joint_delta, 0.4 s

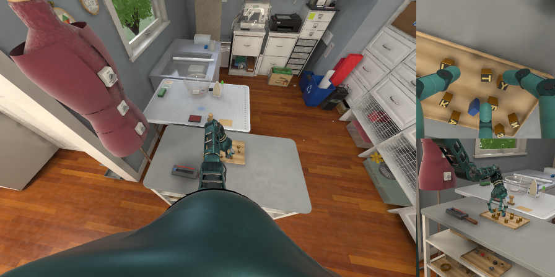R joints -6 34 56 -39 -101 -76, 547 -16 804, 1 0 -100, 21 98 0, 61, tips 0 -46 153, 30 17 153, -30 18 153. Torso joints 697. Base. Camera 102 10 1581, 57 8 -82, 14 -99 0

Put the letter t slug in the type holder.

R498501494502499509472t500521499i490494499m510494499 B500500500
